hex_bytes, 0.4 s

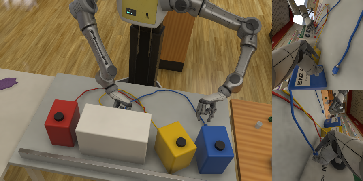R -25 1021 737, -11 77 -63, 99 0 -17, 7, tips 15 30 134, 18 58 136, 7 48 67, -11 47 60. L 385 998 743, -13 78 -61, 98 17 2, 19, tips 14 -26 134, 17 -75 136, 7 -47 80, -11 -43 71. Base. Camera 1076, 3 74 68, 100 -5 0

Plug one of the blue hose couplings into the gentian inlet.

7B980A831800800800FFB800800800800800800800800800800800800800800800800800800D12800800800800800800800800800800800800800800800
